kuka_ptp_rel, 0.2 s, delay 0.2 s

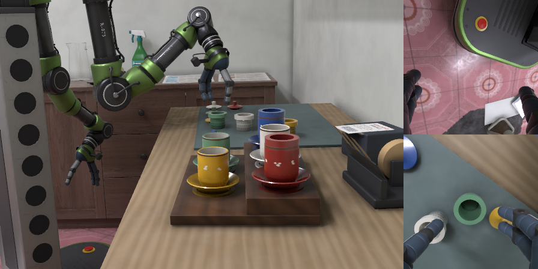R joints 19 -3 133 -41 -111 -129, 369 -391 883, 0 0 -100, 4 100 0, 73, tips 0 -46 145, 12 44 146, -12 45 146. L joints 20 0 53 -4 -109 -6, 218 279 484, -28 -11 -95, -93 -23 30, 126, tips 0 75 145, 12 -74 147, -12 -74 147. Torso joints 549. Base. Camera -596 -1468 1114, 62 75 -23, 76 -65 -3

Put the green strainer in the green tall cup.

R: PTP_REL {A1 0.10, A2 -1.48, A3 -1.83, A4 0.68, A5 2.60, A6 2.14}
R: GRIP(73.3)
